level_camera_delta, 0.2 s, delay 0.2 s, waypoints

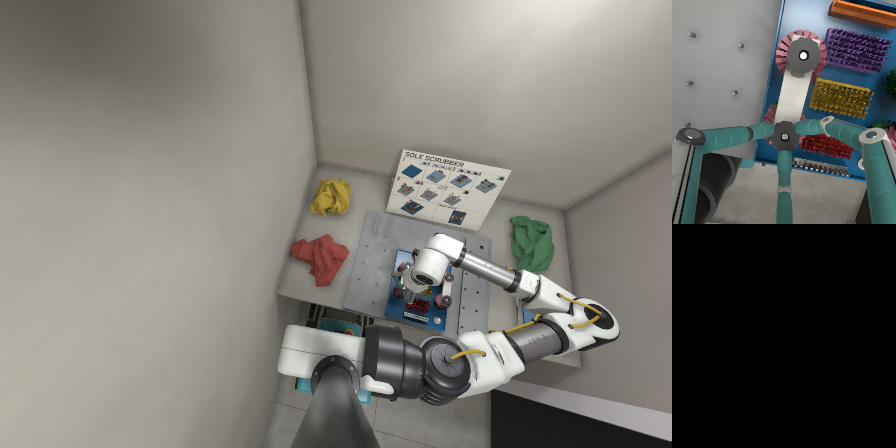R 247 994 180, 0 100 0, 83 0 -56, 24, tips 0 -18 199, 17 9 199, -15 9 199. Base. Camera 1907, 0 92 40, 100 0 0

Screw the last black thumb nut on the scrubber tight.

R503499501500545500485t501520493i471490488m522484490 B500500500
